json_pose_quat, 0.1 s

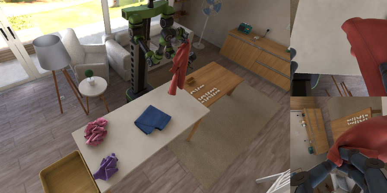R 599 -72 1502, 14 75 -64, -11 -63 -77, 0, tips 0 -6 145, 12 5 148, -12 3 146. L 578 73 1023, 12 -41 -91, 24 -87 42, 126, tips 0 75 145, 12 -74 146, -12 -73 147. Base. Camera 1319 -1135 2140, -49 45 -75, 62 78 5
{"right": {"position": [0.599, -0.072, 1.502], "rotation": [0.421, -0.903, 0.080, -0.039], "gripper": 0.000, "thumb": [0.000, -0.006, 0.145], "index": [0.012, 0.005, 0.148], "middle": [-0.012, 0.003, 0.146]}, "left": {"position": [0.578, 0.073, 1.023], "rotation": [0.215, 0.968, 0.129, 0.031], "gripper": 0.126, "thumb": [0.000, 0.075, 0.145], "index": [0.012, -0.074, 0.146], "middle": [-0.012, -0.073, 0.147]}, "base": [0.000, 0.000, 0.000]}

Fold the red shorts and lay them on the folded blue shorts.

{"right": {"position": [0.599, -0.072, 1.503], "rotation": [0.421, -0.902, 0.080, -0.039], "thumb": [0.000, 0.027, 0.123], "index": [0.012, -0.022, 0.131], "middle": [-0.012, -0.022, 0.131]}, "left": {"index": [0.012, -0.075, 0.146], "middle": [-0.012, -0.074, 0.146]}}
